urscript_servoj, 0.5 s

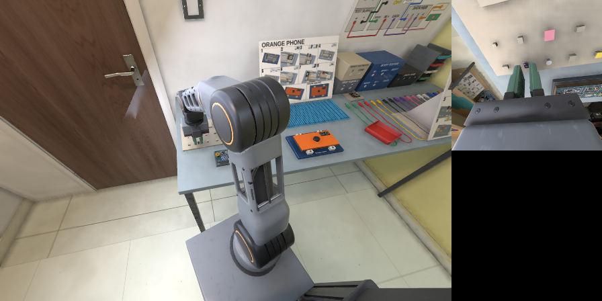R joints -2 16 107 0 58 16, 483 15 40, 0 0 -100, -24 -97 0, 13. Torso joints 372. Base. Head -27 51. Camera 8 131 545, 56 -29 -77, -46 -89 0
servoj([-0.0347, 0.2722, 1.8619, 0.0021, 1.0075, 0.2745])
rq_move(221)
set_torso([0.372])
set_base([0.000, 0.000, 0.0000])
set_head([-0.4778, 0.8816])

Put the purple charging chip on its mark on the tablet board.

servoj([-0.0351, 0.2912, 1.8833, 0.0024, 0.9644, 0.2755])
set_base([0.000, 0.000, -0.0003])
set_head([-0.4758, 0.8795])
